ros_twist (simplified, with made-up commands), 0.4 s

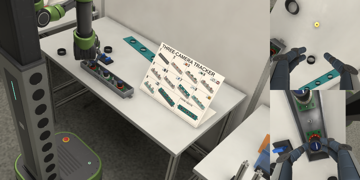R 361 82 63, -1 1 -100, -99 13 1, 27, tips 0 -23 145, 12 21 146, -12 22 146. L 511 308 173, 0 0 -100, 80 60 0, 47, tips 0 32 145, 12 -32 146, -12 -32 147. Base. Camera -598 -1138 1123, 58 51 -63, 71 -70 8

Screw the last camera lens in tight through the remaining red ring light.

right_twist: {linear: {x: -0.002, y: 0.001, z: 0.002}, angular: {x: -0.02, y: 0.00, z: -2.17}}
right_gripper: {position: 0.012}
right_thumb: {thumb_x: 0.000, thumb_y: 0.000, thumb_z: 0.000}
right_index: {index_x: 0.000, index_y: 0.000, index_z: 0.000}
right_middle: {middle_x: 0.000, middle_y: 0.000, middle_z: 0.000}
left_twist: {linear: {x: 0.000, y: 0.000, z: 0.000}, angular: {x: 0.00, y: 0.00, z: 0.00}}
left_gripper: {position: 0.048}
left_thumb: {thumb_x: 0.000, thumb_y: 0.000, thumb_z: 0.000}
left_index: {index_x: 0.000, index_y: 0.000, index_z: 0.000}
left_middle: {middle_x: 0.000, middle_y: 0.000, middle_z: 0.000}
cmd_vel: {linear: {x: 0.000, y: 0.000}, angular: {z: 0.000}}
